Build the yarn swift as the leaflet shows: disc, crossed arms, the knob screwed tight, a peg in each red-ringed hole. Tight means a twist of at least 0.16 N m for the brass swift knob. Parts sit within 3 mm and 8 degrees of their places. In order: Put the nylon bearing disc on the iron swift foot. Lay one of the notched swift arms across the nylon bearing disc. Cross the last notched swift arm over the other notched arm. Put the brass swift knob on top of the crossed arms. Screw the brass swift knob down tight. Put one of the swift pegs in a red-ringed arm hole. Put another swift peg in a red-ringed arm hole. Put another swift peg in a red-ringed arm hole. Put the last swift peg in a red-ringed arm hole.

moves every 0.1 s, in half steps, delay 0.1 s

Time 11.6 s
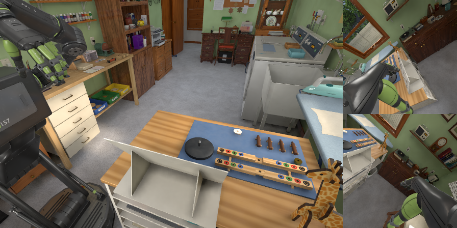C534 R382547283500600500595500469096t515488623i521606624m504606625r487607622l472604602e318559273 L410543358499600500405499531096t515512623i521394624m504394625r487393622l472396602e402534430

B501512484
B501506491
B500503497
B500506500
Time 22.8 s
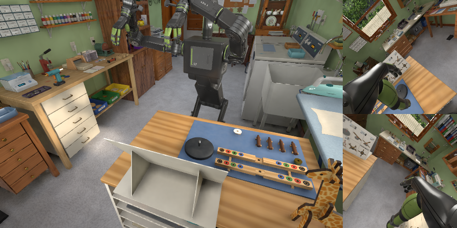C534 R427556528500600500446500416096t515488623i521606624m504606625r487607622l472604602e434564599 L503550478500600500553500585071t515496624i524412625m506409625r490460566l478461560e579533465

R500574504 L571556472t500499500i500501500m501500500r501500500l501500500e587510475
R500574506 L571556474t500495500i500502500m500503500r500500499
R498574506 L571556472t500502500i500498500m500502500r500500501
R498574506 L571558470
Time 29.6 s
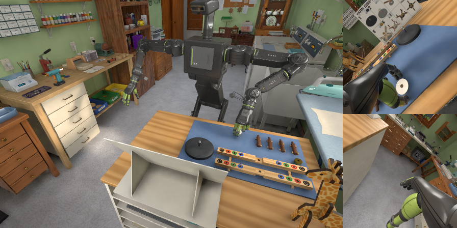C534 R422663535500600500446500416096t515488623i521606624m504606625r487607622l472604602e442580624 L591663440500600500553500585050t515486624i523421625m506421625r490460566l478461559e670580483

Lt500496500i500505500m500504500
Lt500496500i500505500m500504500
Lt500496500i500505500m500504500
Lt500501500i501500500m500504500
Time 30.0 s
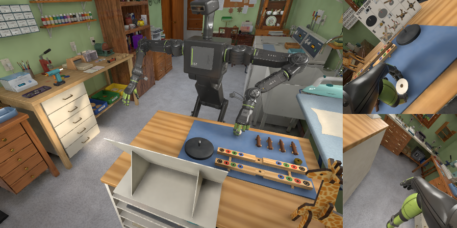C534 R422663535500600500446500416096t515488623i521606624m504606625r487607622l472604602e442580624 L591663440500600500553500585041t515482624i524426625m506426625r490460566l478461559e670580483

Li500499500m500504500
Lt500498500i500502500m500499500
Lt500492499i499504500m500501500r500500499l500500499
Lt500491498i499505499r500500497l501500497
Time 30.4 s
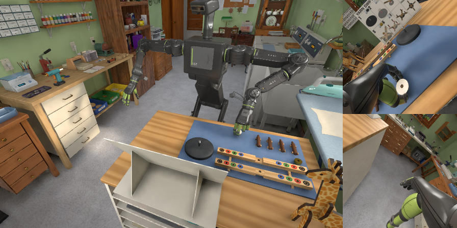C534 R422663535500600500446500416096t515488623i521606624m504606625r487607622l472604602e442580624 L591663440500600500553500585040t515483625i524427626m506428625r490460566l478461559e670580483

Lt500494499i500503499
Lt501494499i500504499m500503499r500500497l501499497
Lt501493499i500505499r500500497
Lt501492499i499505499r500500497l500500498
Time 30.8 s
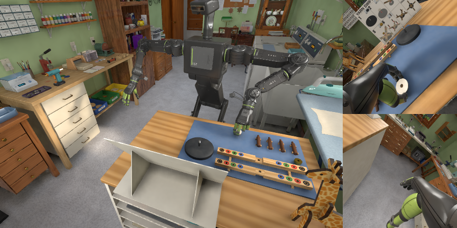C534 R422663535500600500446500416096t515488623i521606624m504606625r487607622l472604602e442580624 L591663440500600500553500585038t515481624i524427625m506428625r490460563l479461556e670580483

Lt501491499i499506499m500504499r500500497l500500498
L500496500r500500497l500499498
L500488500l500499498
L500476500r500499498l500499498
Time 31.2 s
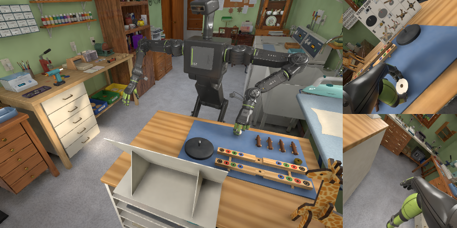C534 R422663535500600500446500416096t515488623i521606624m504606625r487607622l472604602e442580624 L591662440500600500553500585038t515481624i524428625m506429625r491460559l479460554e670580483

L500460500500502500500t501490499
L498448500l500499499e511498524
L500436500500504500500r499499499l500499499e513500526
L496430500e511500522
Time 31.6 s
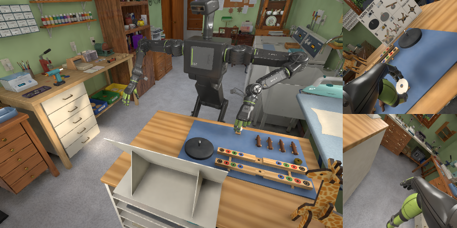C534 R422663535500600500446500416096t515488623i521606624m504606625r487607622l472604602e442580624 L591655440500600500554500584037t515481624i524428625m506429625r491459557l478459552e672580486

L488436494500506500500e502500504
L474448489500510500500r500498499
L457466477500512500500
L443482468500516500500
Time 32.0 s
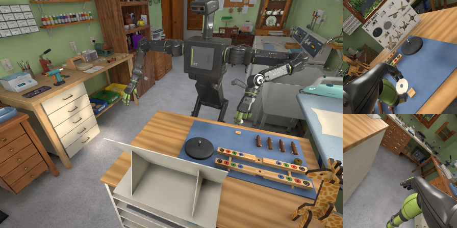C534 R422663535500600499446500416096t515488623i521606624m504606625r487607622l472604602e442580624 L588642439500600500558500582037t515480625i524428625m506429625r490458556l478458551e673580487

L435492464502518500500
L431492462500518500500
L431494464500518500500
L433494464500518500500
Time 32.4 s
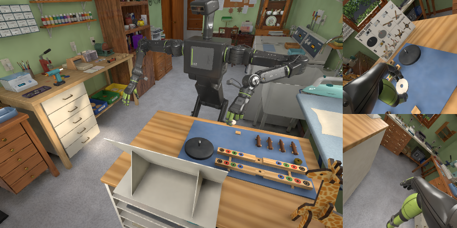C534 R422663535500600500446500416096t515488623i521606624m504606625r487607622l472604602e442580624 L575639432500600501568499574037t515480625i524428625m506429625r490457556l478458551e664580474

L435494464498518500500e444494446
L435492466498518500500e442492450
L433492464498518502500t502489498i499506499m500504499e440494454
L435496464500518502500t502488498i499507499m500505499e441498458
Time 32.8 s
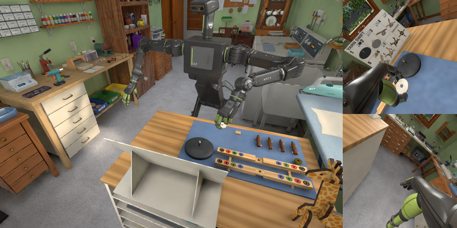C534 R422663535500600500447500415096t515488623i521606624m504606625r487607622l472604602e442580624 L562638425501600500576499565037t515480625i524428625m506429625r490457556l478458551e651579462

L435494464500518502500e439498462
L435494466498516500500e435500464
L435492468498516500500t501488498e433500466
L437494468500518502500e433502470
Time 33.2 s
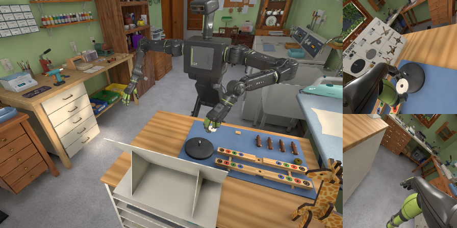C534 R422663535500600500447500416096t515488623i521606624m504606625r487607622l472604602e442580624 L546637416501600500585499553037t516480625i524428626m506429625r490457556l478458551e637578454

L445496472500516502500e441502478
L459500479498510500500
L478506489498506500500
L492512494
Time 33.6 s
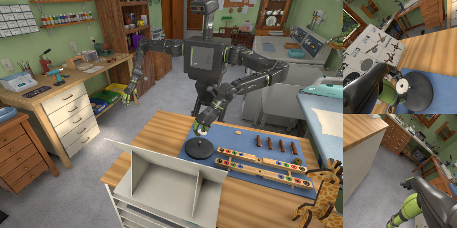C534 R422663535500600500446500416096t515488623i521606624m504606625r487607622l472604602e442580624 L533637410501600501590499543037t516480624i524428626m506429625r490457556l478458551e625579449

L500510498
hold
hold
hold
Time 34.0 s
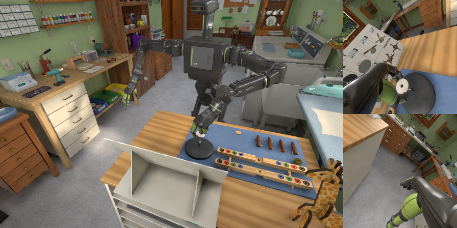C534 R422663535500600500446500416096t515488623i521606624m504606625r487607622l472604602e442580624 L532639409501600500591499542037t516480625i524428626m506429625r490457556l478458551e623580449

hold
hold
L504498502
Lt500488498
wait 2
L502504502
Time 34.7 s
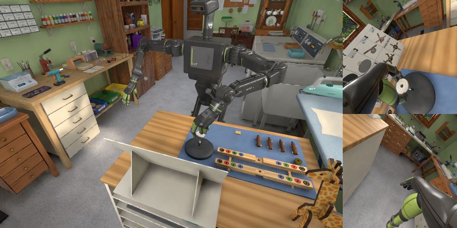C534 R422663535500600500446500416096t515488623i521606624m504606625r487607622l472604602e442580624 L532639409500600500591499542037t515480624i524428626m506429625r490457556l478458551e623580449

L502512502
L502520500
L502524500
L502526502
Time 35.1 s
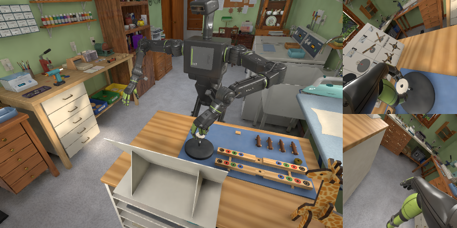C534 R422663535500600500446500416096t515488623i521606624m504606625r487607622l472604602e442580624 L532642409500600500591500542037t515480624i524428626m506429625r490457556l478458551e623581449

L502524502
L502520500
L502514500
hold
